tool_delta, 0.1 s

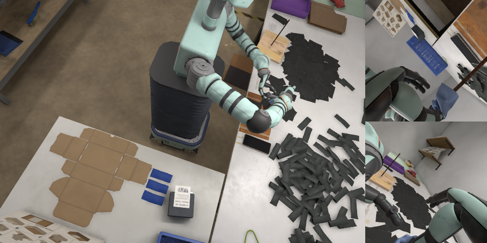R 645 1012 651, 21 90 38, 68 -41 60, 81, tips 14 -9 103, 18 88 105, 3 89 106. L 585 1032 647, 66 14 -74, 75 -3 66, 44, tips 12 -11 104, 17 -67 105, 3 -68 105. Base. Camera 1992, 9 91 41, 100 -10 0

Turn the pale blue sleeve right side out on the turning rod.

R500500502499500500500t503500500i500501500m500499500 L501499491500500500501t500500500i500500500m500500500
